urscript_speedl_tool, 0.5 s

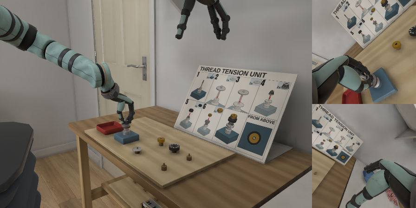R 94 -15 541, 0 100 0, 94 0 35, 81, tips 13 -10 103, 18 89 104, 3 89 105. L -113 279 867, 0 100 0, -68 0 -73, 12, tips 13 -27 104, 20 -51 106, 5 -51 105. Base. Camera 367, 0 24 97, 100 1 0

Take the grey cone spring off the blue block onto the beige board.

speedl(in_tool([0.000, 0.000, 0.000, 0.00, 0.00, 0.00]), a=5) # right
rq_move(0) # right
set_thumb([0.000, 0.000, 0.000]) # right
set_index([0.000, 0.000, 0.000]) # right
set_middle([0.000, 0.000, 0.000]) # right
speedl(in_tool([-0.001, -0.001, -0.074, 0.00, 0.00, 0.00]), a=5) # left
rq_move(255) # left
set_thumb([0.000, 0.000, 0.000]) # left
set_index([0.000, 0.000, 0.000]) # left
set_middle([0.000, 0.000, 0.000]) # left
set_base([0.000, 0.000, 0.000])
